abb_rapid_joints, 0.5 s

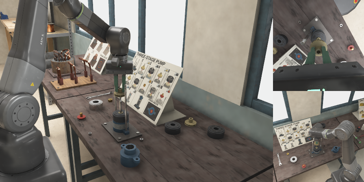R joints -26 30 92 1 57 149, 494 154 207, 0 0 -100, -84 55 0, 19. Torso joints 472. Base. Camera 32 -769 606, 47 80 -37, 86 -51 0
MoveAbsJ [-26.2,30.4,92.2,0.8,57.2,149.0], vmax, fine, tool0;
g_MoveTo 18.5;
Set_torso [472.0];
Set_base [0.0,0.0,0.0];

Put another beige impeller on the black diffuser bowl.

MoveAbsJ [-26.3,31.3,92.8,0.8,55.6,148.7], vmax, fine, tool0;
g_MoveTo 0.4;
Set_base [0.0,-0.2,0.0];
